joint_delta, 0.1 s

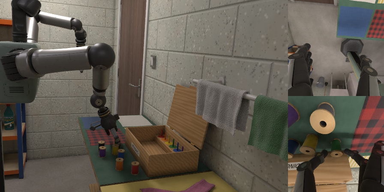R joints 105 34 -127 125 -57 -31 85, 502 -164 46, 43 0 -90, 1 100 1, 44, tips 0 -31 145, 23 100 132, 0 30 146, -23 100 132. L joints 6 136 5 120 -72 44 -142, 374 423 341, 0 0 -100, 0 -100 0, 126, tips 0 76 145, 23 -74 147, 0 -74 147, -23 -74 147. Torso joints 724. Base. Camera 205 -1332 527, 34 92 -20, 94 -33 6

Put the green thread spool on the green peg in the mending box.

R500501500501500500500492t500505500i500504496m500496500r500504496 B500500500
